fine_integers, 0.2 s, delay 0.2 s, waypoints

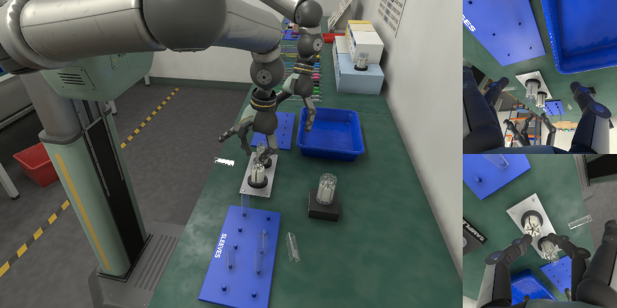R 455 -30 108, -10 5 -99, -91 39 11, 24, tips 0 -22 145, 23 100 131, 0 20 146, -23 103 129. L 529 165 107, -15 -34 -93, 92 -39 0, 105, tips 0 62 145, 23 -102 129, 0 -61 147, -23 -102 129. Base. Camera 560 -671 568, -21 79 -58, 97 24 -3
45455,-2980,10826,16919,-25697,-1472,2446,0,-2200,14484,2303,10029,13099,0,2016,14645,-2303,10273,12911,52922,16521,10658,24089,16055,-4698,10524,0,6242,14512,2303,-10240,12928,0,-6052,14700,-2303,-10238,12924,0,0,0

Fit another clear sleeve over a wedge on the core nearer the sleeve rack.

45353,-2997,12280,16976,-25696,-1516,2323,0,-2216,14480,2303,10234,12900,0,1966,14649,-2303,10266,12930,52936,16521,10651,24098,16062,-4690,10601,0,6278,14503,2303,-10232,12936,0,-6128,14686,-2303,-10231,12933,-11,-8,-2
